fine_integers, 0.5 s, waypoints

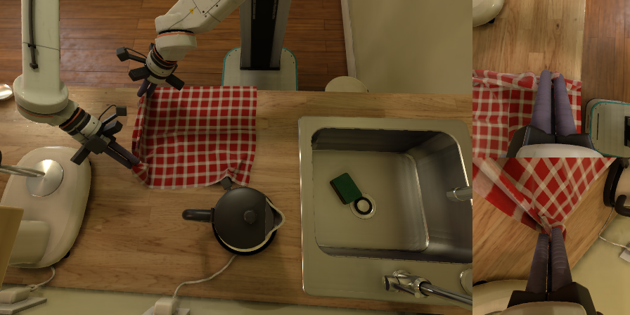R 799 -371 978, 31 45 -84, -22 89 40, 9. L 582 -373 983, 15 -62 -77, -97 -26 2, 9. Camera 963 -43 1601, -29 -6 -96, -5 100 -5
79899,-37140,97835,-2062,26991,6274,900,58190,-37312,98304,20779,-15807,7362,869

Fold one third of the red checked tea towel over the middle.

80234,-32201,94722,-1102,27299,6311,477,58265,-31947,95081,22114,-16802,6167,484
